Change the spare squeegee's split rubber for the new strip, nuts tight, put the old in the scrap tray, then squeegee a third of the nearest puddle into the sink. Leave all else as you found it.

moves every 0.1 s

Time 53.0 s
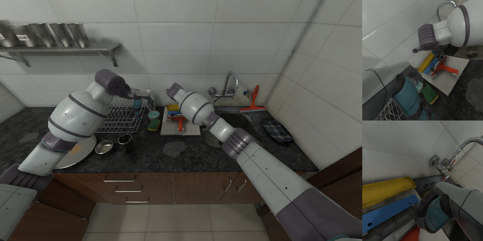C542 R514647429499600500585501552021t521539653i533578654m509581654e562604324 L450611389500600500459500409087t522495653i530389655m506388654e373608288 E500542

Rt500505499i500497500m500498500
Rm500498499
R500499500500496500500t501505499i500497499m500497499
R500500500500486500500t501507498i499496498e518500498
R501500500500475500500
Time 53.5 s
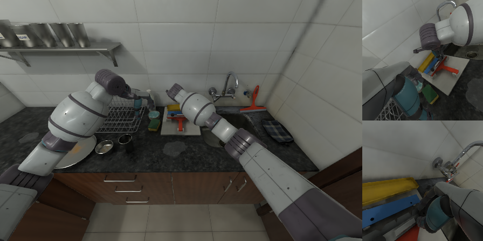C542 R514647429500600500581501559018t522540652i534577654m509581654e565604323 L450611389500600500459500409087t522495653i530389655m506388654e373608287 E500542

R502499500500465500500t500508498i499496499m500496499
R502500499500458501500t500509498i499495499m500495499
R502499500500455501500t500510497i499494499m500494498e551500488
R502499500500455502500t500511497
R502499500500455502500
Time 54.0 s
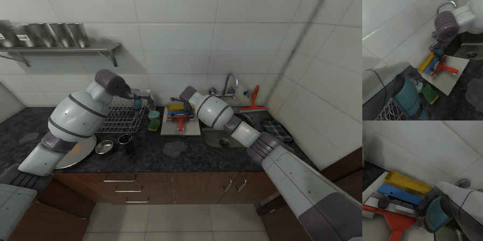C542 R514647429501600499516501599017t522540653i533577654m509580654e586604319 L450611389500600500459500409087t522495653i530389655m506388654e373608288 E500542

R502499500500456502500
R502499500500459502500e528490495
R502498501500468502500t500507498i500497499m500497499
Rt500501500i500499500m500499500
R500499501500497502500t500499500i500501500m500501500
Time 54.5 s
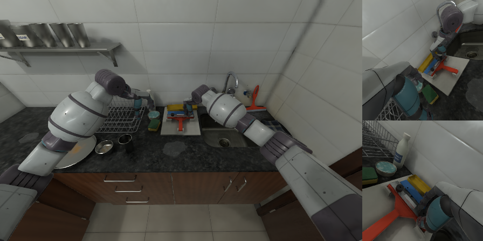C542 R515646429501600499465501594019t522539653i534577654m509580654e597600317 L450611389500600500459500409087t522495653i530389655m506388654e373608287 E500542

R500500500500503501500
R500500499500510501500t500499500i500501500m500501500
R500500499500526500500i500501500m500501500
R499500500500540500500t500497500i500503500m500503500
R498500501500550499500i499504500e465508509
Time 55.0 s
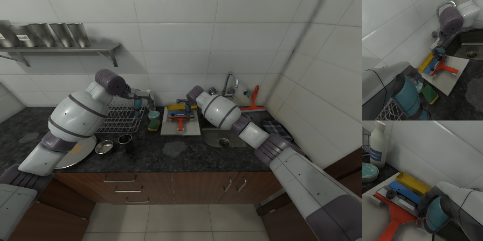C542 R515646429498600499505501600024t522537653i534580654m509583654e593604317 L450611389500600500459500409087t522495653i530389655m506388654e373608288 E500542

R498500501500557499500t500498500i499503500
R498500501500562498500t500498500i500502500m500499500
R498499500499564497500t499499500i501500500m500500501e427493518
R497499499499548497500t499503500i501496500m500497500
R498498499500524497500m500495500
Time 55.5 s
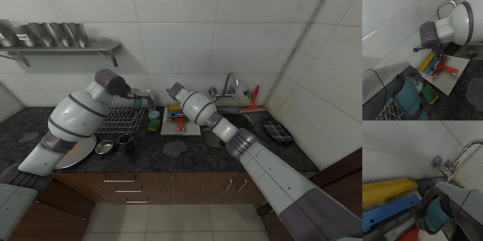C542 R515646429498600500584502554025t521536653i534580655m509583655e566604323 L450611388500600500459500409087t522495653i530389655m506388654e374608287 E500542

R500501499i500495500m500499499
R501500500500501498500t500499500i499500500m500499500
Rt501504499i499499499m500498499
Rt501508498i499497499m500496499
Rt501504499i500499499m500498499
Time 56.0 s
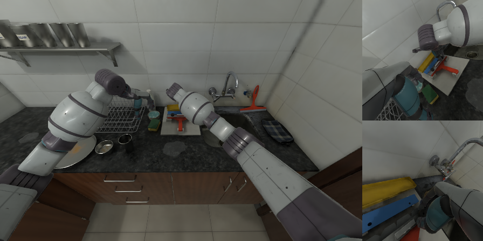C542 R514646429500600500585501552019t521539652i533578654m509580654e562603324 L450611388500600500459500409087t522495653i530389655m506388654e373608288 E500542

Rt500504499i500497499m500498499
R501499500500493500500t500505499m500497499
R501499500500483500500t501507498i500496499m499496499
R501500500500472500500
R501500500500462501500t500508498i499495499e546503490
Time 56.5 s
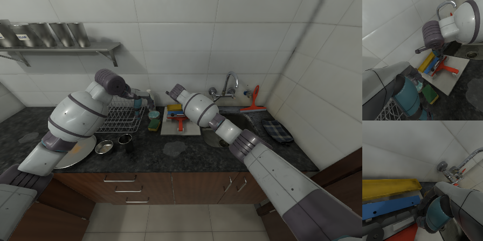C542 R514646429501600499567500574018t522540652i534578654m508579654e569604323 L450611388500600500459500409087t522495653i530389655m506388654e373608287 E500542

R502500499500457501500t500509498m500496499
R502499499500455502500t500510497i499494498m500495498
R501500499500455502500t500511497
R501499500500454502500i499493498m500495498e540493491
R501499501500457502500t499511497i499494499
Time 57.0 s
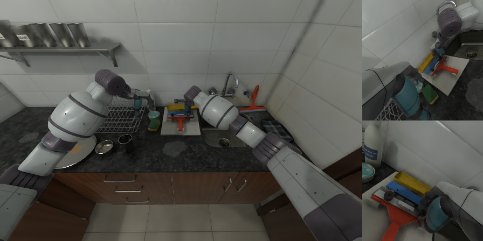C542 R515647429501600499495501600017t522540652i534577654m508579654e591604318 L450611389500600500459500409087t522495653i530389655m506388654e373608287 E500542

R502499501500461502500t499510497
R502499501500473502500t500505498i500497499m500498499
Rt501500500i500500499m499500500
R501500500500499502500i500501500m500501500
R500500500500503501500t500499500i500501500m500501500
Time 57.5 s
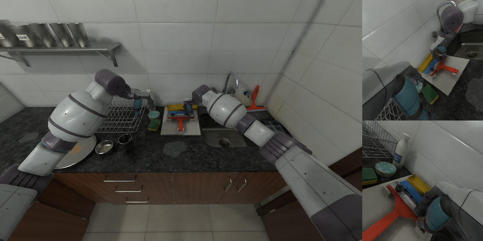C542 R515646429500600499466500594020t523539653i534578654m508580654e597601316 L450611389500600500459500409087t522495653i530389655m506388654e373608287 E500542

R500500500500515500500i500501500m500501500
R499500500500531500500t500499500i500502500m500502500
R499500499500543500500t500499500i500502500e476507505
R498500500500552499500
R498499501500560498500
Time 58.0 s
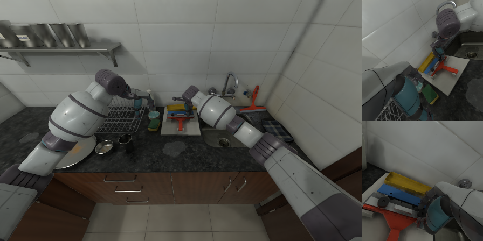C542 R515646430498600499530501595024t522537653i534581654m508582654e588604318 L450611389500600500459500409087t522495653i530389655m506388654e373608288 E500542

R497501500499563498500t500499500m500499500e433499518
R497500500499561498500t499499501m501500501
R498499500500542497500t499503501i500497501m501497501
Rm501496500
R501500499500504497500i500496500m500500499
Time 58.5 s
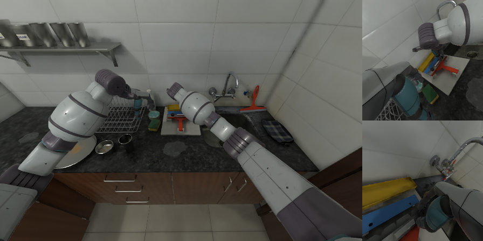C542 R515646429499600500585501553021t522538654i534579655m509580655e563603324 L450611389500600500459500409087t522495653i530389655m506388654e374608287 E500542

Rt500503499i499500499m500498499
Rt500508498i499499499m500497499
Rt500506498
Rt500506498i500498499
R500500500500499500500t500507498i500497499m499496499
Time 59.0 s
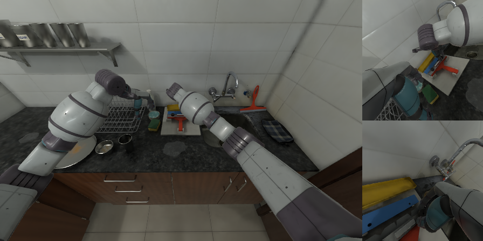C542 R515646429500600500585500552019t522540653i534579654m509580654e562603324 L450611389500600500459500409087t522495653i530389655m506388654e373608287 E500542

R500500500500490500500m499495498
R500499500500480500500t500508497i499496499
R501499500500468501500t500509497m500495498e540504493
R501500500500460501500t500510497i499495499m500494498
R502500499500456501500t500511497
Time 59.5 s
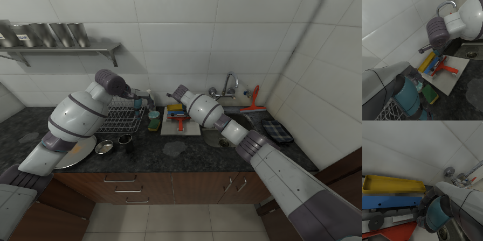C542 R514646429501600499551500586018t522540653i533578654m508579654e576604322 L450611389500600500459500409087t522495653i530389655m506388654e373608287 E500542

R502500498500455502500t500512497i499494499e549500487
R502499498500455502500m500494498
R502499499500455502500
R501500501500458502500
R502500502500463502500e522490497
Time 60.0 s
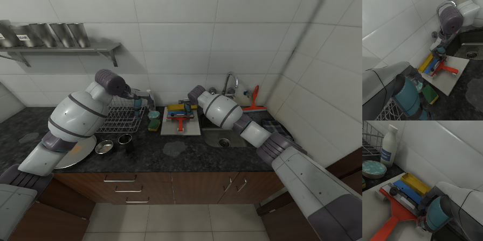C542 R515646429501600500478501598018t522540653i533578654m508579654e594602317 L450611389500600500459500409087t522495653i530389655m506388654e373608288 E500542

R502499501500476502500
hold
Rt499510497i500496499m500495499
Rt499508498i500497499m500496499
Rt499506498i500498499m500497499
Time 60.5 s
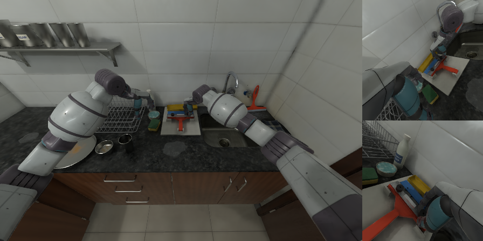C542 R515646429500600500464500593018t522540653i534578654m508580654e598600317 L450611388500600500459500409087t522495653i530389655m506388654e373608287 E500542

R499500500t500502499i499499499m500498499
R499501500500502500500t501500500i499500500m500500499
R499501500500503500500t501500500i500501500m500501500
R499501500500506500500t500499500
R500501500500519500500i500502500m500501500
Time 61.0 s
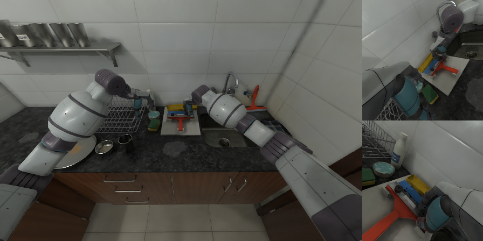C542 R515646429499600500471500596021t522538653i534579654m508581654e597601317 L450611389500600500459500409087t522495653i530389655m506388654e373608288 E500542

R499501500499535500500t500498500i500503500m500503500
R499500500500546499500t500497500i500504500m500504500
R498499500500555499500m500503500e456505511
R498499500500561498500t500497500i500501500m500501500
R497499501500564498500m500499500
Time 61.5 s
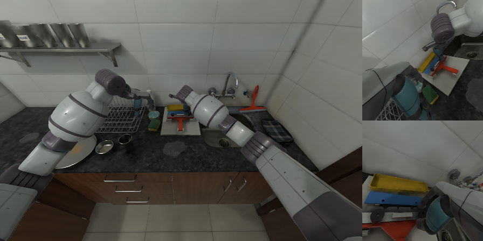C542 R515647430497600499557502582029t522535653i534583654m508584654e581605320 L450611389500600500459500409087t522495653i530389655m506388654e373608288 E500542

R497501500499556497500t500502500i500499500m501498500e431492518
R498500500499534497500t500504500i500496500m501496500
R500498500500513497500i500501500m500496500
Rt500504500m500501500
Rt500501500i499500500m500500499
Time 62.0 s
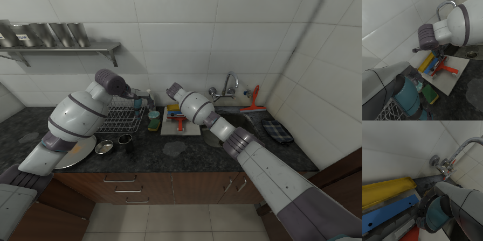C542 R514646429499600500585501552024t522539653i534583654m509582654e562603324 L450611389500600500459500409087t522495653i530389655m506388654e373608288 E500542

Rt500506499i499495500m500497499
Rt501510497i499493499m500494498
Rt501511497i500494499m500494499
Rt501508498m500496499
Rt501508498i500494499m499495499
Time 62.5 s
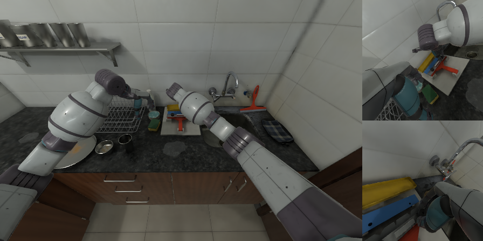C542 R514646429499600500585501552018t522541653i534580654m509579654e562603324 L450611388500600500459500409087t522495653i530389655m506388654e373608287 E500542

R500500500500497500500
R500500500500487500500t501509498m500495499
R501500500500476500500t501510497i499494498
R502500500500466501500e543504491
R501500499500459501500t500511497i499493498m500494498
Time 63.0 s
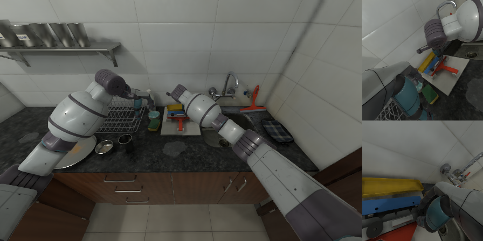C542 R515646429500600499566500575018t522541653i534579654m509579654e573604322 L450611388500600500459500409087t522495653i530389655m506388654e373608287 E500542

R501500499500455501500t500512497
R501500499500454501500
R501500500500455502500e542495490
R501500500500456502500
R501500501500459502500
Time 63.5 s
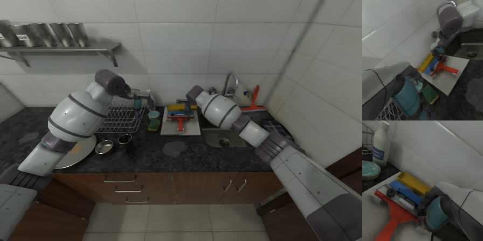C542 R515646429502600500486501599017t522541653i534579654m509579654e593602318 L450611388500600500459500409087t522495653i530389655m506388654e373608288 E500542

R501500501500467502500t501508498i499496499m500496499
R500500500t500502500i500499500m500499500
Rt500499500i500501500m500501500
R499501499500502502500
R499501499500509501500i500501500m500501500
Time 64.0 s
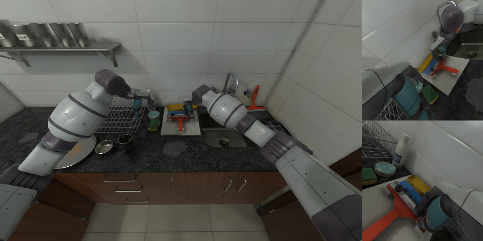C542 R515646429500600500467500595021t522539653i534580655m509580654e598601316 L450611388500600500459500409087t522495653i530389655m506388654e373608288 E500542

R499500500499524500500t500499500i500501500m500501500e490504502
R498500500499539500500t500496500i500504500m500504500
R498499500500550499500m500504500
R498500500500557499500m500503500e452506512
R498499501500562498500t500497500m500499500
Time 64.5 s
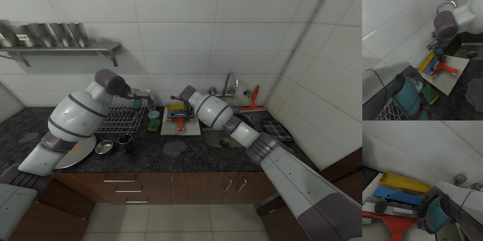C542 R515646429497600499543502590028t522535653i534584655m509584654e585605319 L450611389500600500459500409087t522495653i530389655m506388654e373608288 E500542

R498499501500564498500i500499500m500499500e428493519
R498500500500551497500t500504500i500496500m500497500
R499499500500527496500i500495500m500495500
Ri500495500
Rt500499500i500499500m500499500
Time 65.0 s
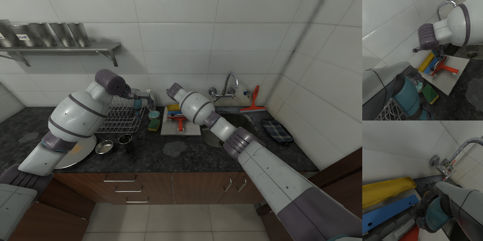C542 R515647429499600500585501552021t522538653i534580655m509580655e563603324 L450611389500600500459500409087t522495653i530389655m506388654e373608287 E500542

Rt500503499i499499499m500499499
Rt501509497i499497498m500497498
R499499500500500500500t501514496i499494498m499495497
Rt501512497
Rm500495498
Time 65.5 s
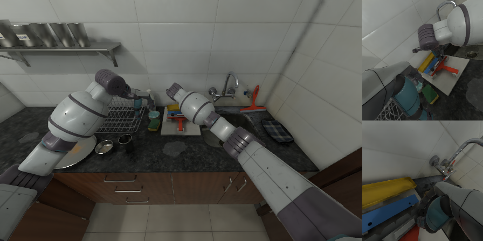C542 R515646429500600500585501553018t522540652i534579654m508579653e563603324 L450611389500600500459500409087t522495653i530389655m506388654e373608287 E500542

Rm500495499
R500499500500495500500t500506499i499496500m500497500
R500500500500484500500i499496499
R501500500500473500500t500506498m500497499
R501500499500463501500t500509498i499494499m500495499e545504490
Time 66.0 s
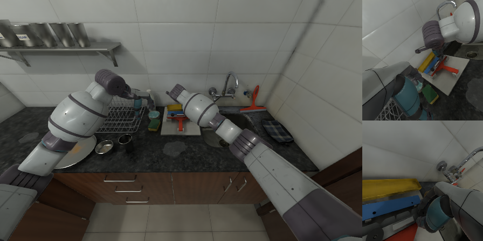C542 R515646429500600499569500573019t522540653i533579654m509579654e570604323 L450611389500600500459500409087t522495653i530389655m506388654e373608287 E500542

R502499499500457501500t500510497i499494499m500495498
R502500499500455501500t500511497i499493499m500494498
R501501499500455502500t500513497i499493498e545498488
R501500500500455502500
R501500501500456502500
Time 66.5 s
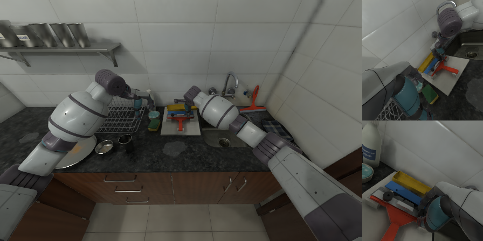C542 R515647429501600499497501600018t521540653i533578654m509578654e591603318 L450611389500600500459500409087t522495653i530389655m506388654e373608288 E500542

R501500501500460502500
R501499501500471502500t501506498i500497499m500497499
R501499501500487502500t501500500i500501500m500499500
R501500501500499502500t500499500m500501500
R500500500500503501500
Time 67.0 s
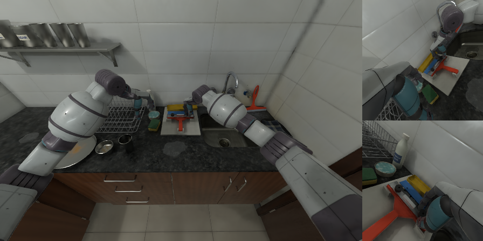C542 R515646429500600500466500594021t522538654i534579655m509579654e598601316 L450611389500600500459500409087t522495653i530389655m506388654e373608287 E500542

R500500500500513500500t499500500i500501500m500502500e497501501
R499501500500529500500t500499500i500501500
R499501500500542500500t500496500i500505500m500505500
R498501500499552499500m500503500e462509509
R498499500499559499500i500503500m500501500
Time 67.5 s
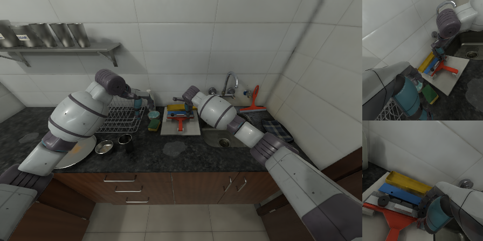C542 R515646429498600499529502596029t521535654i534584655m509583654e589604318 L450611389500600500459500409087t522495653i530389655m506388654e373608288 E500542

R497499501500563498500t500498500i500499500e434499518
R497499501500562497500t500503500i500499500
R497498500500544497500t500506500i500496500m500496500
R497500498500520497500i500495500m500495500
Ri500495500m501500500
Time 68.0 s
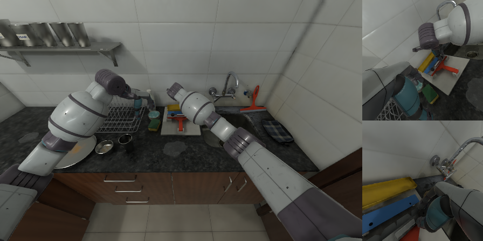C542 R515646429499600500585501553021t521539654i534580655m509580655e564603324 L450611388500600500459500409087t522495653i530389655m506388654e374608287 E500542

Ri500499500m500499500
Rt501506498i500499499m500497499
Rt501508498i499498499
Rt501509497i499497499m500496498
hold
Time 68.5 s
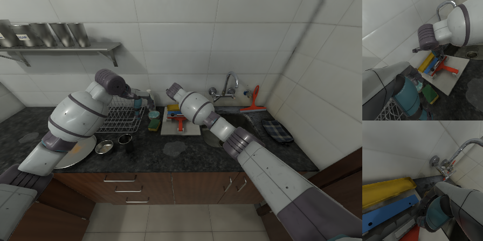C542 R514646429500600500585500553019t522541653i533579654m509580654e563603324 L450611388500600500459500409087t522495653i530389655m506388654e373608287 E500542

Rt501509498i500496499m500495498
hold
R500499500500492500500t500508498
R500499500500481500500e524502496
R502500500500469500500
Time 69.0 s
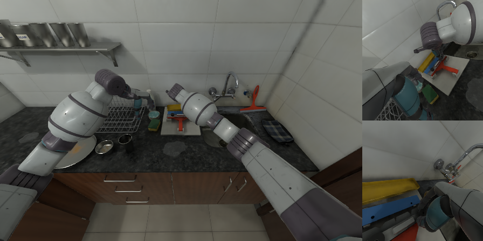C542 R514646429500600500575500566018t522541653i534579654m509580654e567603323 L450611389500600500459500409087t522495653i530389655m506388654e374608287 E500542

R502500499500461501500t500510497i499495499m500494498
R502500498500456501500t500511497e551502488
R501500498500455501500t500513496i499494498m499493498
R501499499500455502500
R501500500499455502500
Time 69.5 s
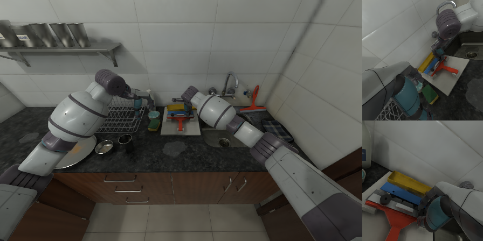C542 R515647429501600499516500599017t522541653i534579654m509579654e589604318 L450611389500600500459500409087t522495653i530389655m506388654e373608287 E500542

R501499501500457502500e530490494
R501499501500462502500
R501499501500475502500
R500500501500489502500
Rt500511497i499495499m500495498
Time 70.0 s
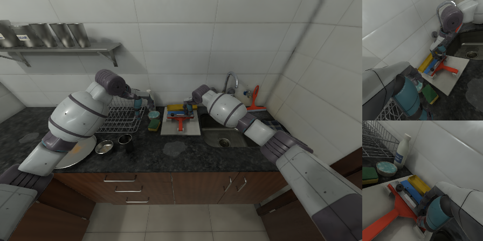C542 R515646429500600500463500593017t522541653i534578654m508579654e598600317 L450611389500600500459500409087t522495653i530389655m506388654e373608287 E500542

Rt499508498i499496500m501496499
hold
R500499499t500503499i500499499m500498499
R501499499500502500500t500501500i500500499m499500500
R501499499500503500500t501500500i500501500
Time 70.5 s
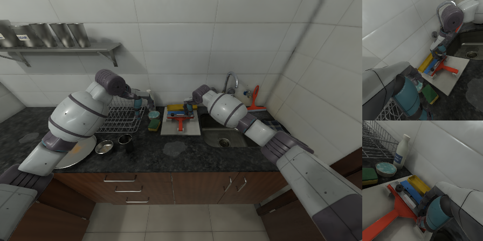C542 R515646429500600500465500594020t522539653i534579654m508580655e598600317 L450611389500600500459500409087t522495653i530389655m506388654e373608287 E500542

R500499500500505500500t500499500i500501500m500501500
R499499500500518500500i500501500
R498500500499534500500t500498499i500502499m500502499
R497501500499545500500t500497500i500503500m500503500e472508507
R498500501500554499500t500497500i500503500m500503500
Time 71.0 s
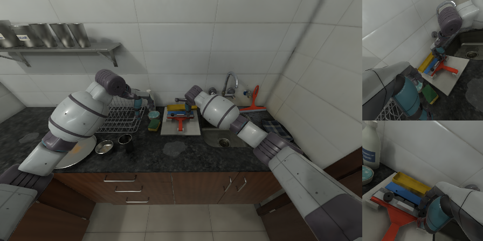C542 R515646429498600499514502599025t522537653i534582654m508582654e592603318 L450611389500600500459500409087t522495653i530389655m506388654e373608288 E500542

R499500501500560498500m500502500
R498499501500564498500t500497500m501500500e431498518
R497499500499559497500t500502500i500499500m501498500
R498498500500537496500t500504500i500497500m500495500
Rm500495500
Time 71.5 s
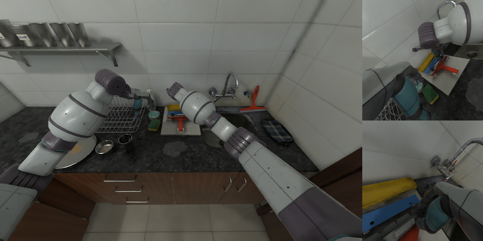C542 R515646429498600500585501553024t522538653i534582654m509582655e565603324 L450611389500600500459500409087t522495653i530389655m506388654e374608287 E500542

R502500500500502498500i500497501m500499500
Ri500497501m500501500
Rt500499500i500496500
R499500500t500504499i500499499m500496499
Rt500508498i499498499m500494499
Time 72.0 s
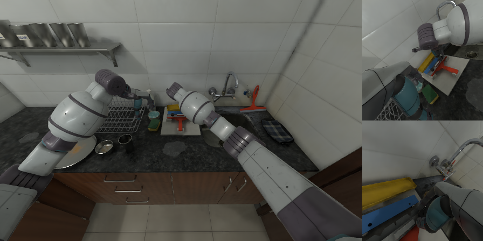C542 R515646429499600500585501553020t522539653i534579655m509580655e563602324 L450611389500600500459500409087t522495653i530389655m506388654e373608287 E500542

Rt500506498i499499499
Rt500506498i499498499
R500500500500498500500t501507498i500497499m500496498
R500500500500489500500t501509498m500495498
R501500500500477500500
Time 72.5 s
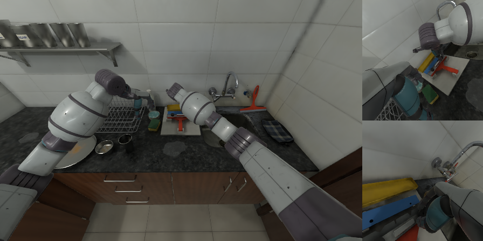C542 R515646429500600500579500561018t522540653i534579654m509579655e565603324 L450611389500600500459500409087t522495653i530389655m506388654e374608287 E500542

R501500499500466501500i499497499e543504491
R502500499500459501500t500509498i499496499m499494498
R502500499500456501500t500510497
R502500499500455501500t499512496i499495498m499493497e547499488
R501500499500454502500
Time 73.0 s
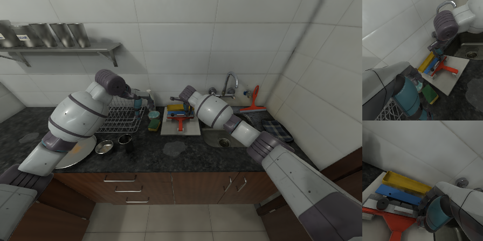C542 R515646429501600499519501598017t523541653i533578654m508579654e586603319 L450611389500600500459500409087t522495653i530389655m506388654e373608287 E500542

R502500500500455502500i499494499
R502500500500459502500e529491493
R502499500500466502500t500508498i500496499m500495498
R501500500500481502500t500502499i500499499m500499499
R500500501500495502500t500499500i500501499m500501500
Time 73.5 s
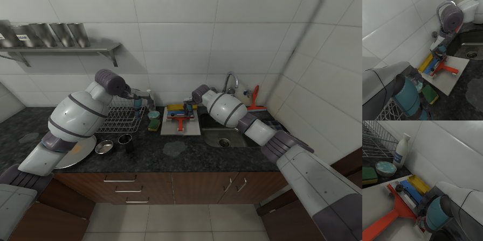C542 R515646429501600500465500594019t522540653i534578654m508579654e598600317 L450611389500600500459500409087t522495653i530389655m506388654e373608287 E500542

R499500500500502502500
R499499500500507501500i500501500m500501500
R500500500500522500500t500499500i500501500m500501500
R499500500499538500500t500498500i500503500m500502500
R498501500499549500500e468508508
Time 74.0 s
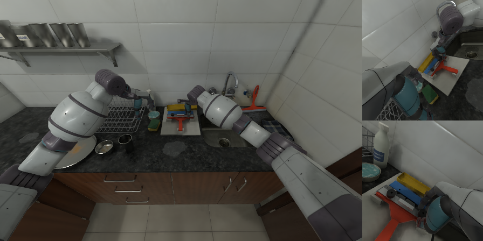C542 R515646429499600499493501600022t522538653i534581654m508581654e594602317 L450611389500600500459500409087t522495653i530389655m506388654e373608288 E500542

R498499500500556499500
R498499501500561498500i499500500
R497499501499564497500t500497500i500500501e427495519
R497500501499553497500t499501500m501497500
R498499500500529497500t499503501i501498501m501496500
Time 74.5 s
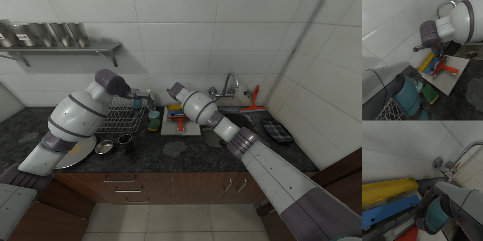C542 R515646429497600500583503555025t522536653i534583654m509581654e567603324 L450611388500600500459500409087t522495653i530389655m506388654e374608287 E500542

R500501499500510497500t499503500i500496500m501500500
Rt500503500i500495500m500501500
Rt500501500i500499500m500498500
R500500500t500505499i500499499m500496499
Rt500506499
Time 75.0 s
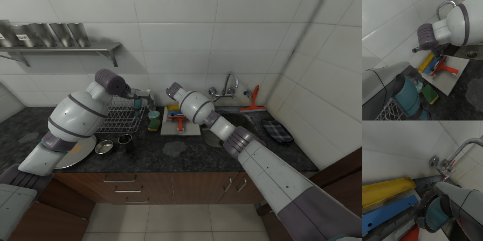C542 R514646429499600500585501552020t521539653i534579654m509580655e563602325 L450611388500600500459500409087t522495653i530389655m506388654e373608288 E500542

Rt501506498i499498499
Rt501507498i499497499m499496498
Rt501508497m499495498
R500499500500497500500t501508498
R500499500500491500500i500497500
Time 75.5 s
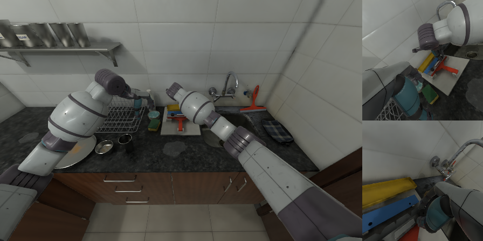C542 R514646429500600500584500555018t522541652i533579654m509580654e563602324 L450611388500600500459500409087t522495653i530389655m506388654e373608287 E500542

R500500500500485500500
R501500500500480500500t500507498
R501499499500477501500t499509498i499495499
R501500499500475501500m500495498e532502493
R501500499500475501500t499511497i499494498m500494498
